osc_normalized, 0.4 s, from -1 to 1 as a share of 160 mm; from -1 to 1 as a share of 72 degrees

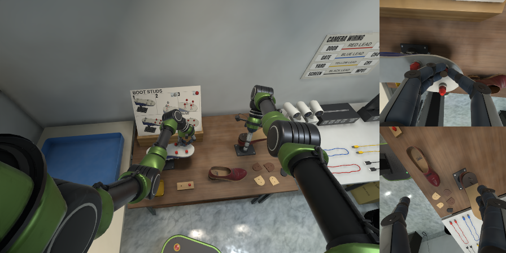R 674 -116 1088, 0 0 -100, 100 0 0, 126, tips 0 -75 146, 12 74 147, -12 74 147. L 623 199 962, -3 5 -100, 34 -94 -5, 4, tips 0 17 144, 12 -3 144, -12 -7 147. Base. Camera 110 22 1841, 58 17 -80, 28 -96 0

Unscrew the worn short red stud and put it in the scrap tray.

[-0.002, 0.000, 0.001, 0.000, 0.000, 0.000, -1.00, 0.000, 0.000, 0.000, 0.000, 0.000, 0.000, 0.000, 0.000, 0.000, -0.003, -0.004, 0.002, -0.003, -0.002, 0.312, 1.00, 0.000, 0.000, 0.000, 0.000, 0.000, 0.000, 0.000, 0.000, 0.000, 0.000, 0.000, 0.000]
